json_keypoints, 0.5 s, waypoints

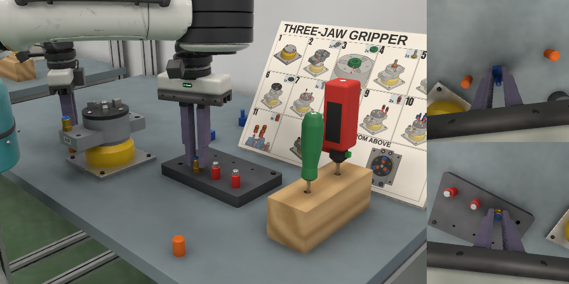R 440 -106 46, 0 -1 -100, -56 83 0, 16. L 293 248 18, 2 1 -100, 39 92 1, 17. Base. Camera 53 -853 414, 46 81 -37, 86 -50 -3
{"right": {"points": [440.6, -104.9, 166.4, 450.1, -120.7, 46.5, 430.2, -90.9, 46.3]}, "left": {"points": [290.9, 246.8, 137.9, 300.0, 264.7, 18.2, 285.4, 230.3, 17.7]}, "base": [0.0, 0.0, 0.000]}

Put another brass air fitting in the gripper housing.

{"right": {"points": [439.9, -105.9, 176.7, 445.2, -114.9, 56.8, 434.3, -98.1, 56.7]}, "left": {"points": [290.3, 246.7, 152.5, 296.2, 256.1, 32.6, 288.3, 237.7, 32.5]}, "base": [-0.1, 0.0, 0.000]}
